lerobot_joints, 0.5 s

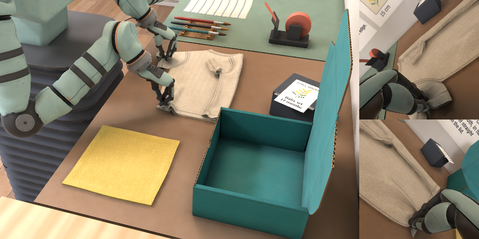R joints 16 20 -40 128 34 -118 86, 374 -98 14, -1 0 -100, 100 0 -1, 0, tips 12 39 104, 18 37 104, 6 39 103. L joints 38 38 -71 138 66 -150 161, 313 117 19, -1 -1 -100, -96 -29 1, 0, tips 12 -33 106, 18 -43 106, 5 -42 105. Torso joints 246. Base. Camera 657 -894 642, -22 74 -63, 96 28 0
{"right_j1.pos": 15.6, "right_j2.pos": 20.4, "right_j3.pos": -39.5, "right_j4.pos": 128.2, "right_j5.pos": 33.8, "right_j6.pos": -117.7, "right_j7.pos": 86.3, "right_grip.pos": 0, "right_thumb_x.pos": 12.1, "right_thumb_y.pos": 38.7, "right_thumb_z.pos": 103.9, "right_index_x.pos": 17.8, "right_index_y.pos": 36.5, "right_index_z.pos": 103.5, "right_middle_x.pos": 5.7, "right_middle_y.pos": 38.6, "right_middle_z.pos": 103.2, "left_j1.pos": 37.6, "left_j2.pos": 38.3, "left_j3.pos": -70.7, "left_j4.pos": 137.7, "left_j5.pos": 66.3, "left_j6.pos": -150.2, "left_j7.pos": 161.4, "left_grip.pos": 0, "left_thumb_x.pos": 12.4, "left_thumb_y.pos": -32.9, "left_thumb_z.pos": 105.7, "left_index_x.pos": 17.9, "left_index_y.pos": -42.9, "left_index_z.pos": 105.7, "left_middle_x.pos": 5.1, "left_middle_y.pos": -42.3, "left_middle_z.pos": 105.5, "t1.pos": 245.5, "forward.pos": 0.0, "left.pos": 0.0, "turn_left.pos": 0.0}

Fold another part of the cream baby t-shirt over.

{"right_j1.pos": 16.7, "right_j2.pos": 17.1, "right_j3.pos": -35.6, "right_j4.pos": 127.8, "right_j5.pos": 39.8, "right_j6.pos": -123.8, "right_j7.pos": 85.6, "right_grip.pos": 0, "right_thumb_x.pos": 17.3, "right_thumb_y.pos": 67.9, "right_thumb_z.pos": 87.0, "right_index_x.pos": 15.2, "right_index_y.pos": 20.0, "right_index_z.pos": 94.1, "right_middle_x.pos": 3.8, "right_middle_y.pos": 31.8, "right_middle_z.pos": 99.4, "left_j1.pos": 40.6, "left_j2.pos": 39.7, "left_j3.pos": -64.6, "left_j4.pos": 139.6, "left_j5.pos": 75.9, "left_j6.pos": -150.6, "left_j7.pos": 158.3, "left_grip.pos": 0, "left_thumb_x.pos": 16.9, "left_thumb_y.pos": -70.0, "left_thumb_z.pos": 85.7, "left_index_x.pos": 15.5, "left_index_y.pos": -19.8, "left_index_z.pos": 93.7, "left_middle_x.pos": 3.9, "left_middle_y.pos": -31.8, "left_middle_z.pos": 99.2, "t1.pos": 246.1, "forward.pos": 0.0, "left.pos": 0.0, "turn_left.pos": 0.0}
